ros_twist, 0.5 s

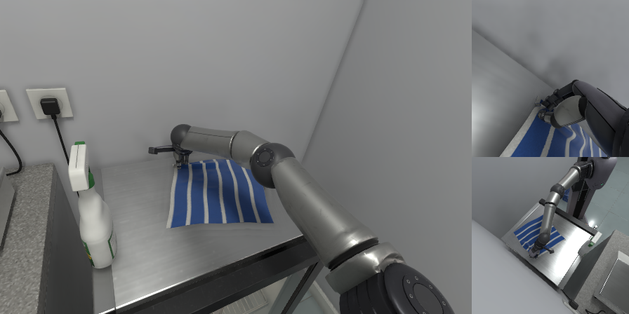R 584 -554 893, 1 0 -100, 45 -89 0, 7, tips 13 27 104, 17 45 105, 3 49 105, -11 42 102. Camera 262 38 1433, 17 -79 -58, -94 -31 15

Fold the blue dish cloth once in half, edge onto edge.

twist: {linear: {x: -0.003, y: 0.008, z: 0.000}, angular: {x: 0.00, y: 0.00, z: 0.00}}
gripper: {position: 0.000}
thumb: {thumb_x: 0.000, thumb_y: 0.011, thumb_z: 0.000}
index: {index_x: 0.000, index_y: -0.008, index_z: -0.002}
middle: {middle_x: 0.000, middle_y: -0.013, middle_z: 0.000}
ring: {ring_x: 0.000, ring_y: -0.002, ring_z: 0.000}
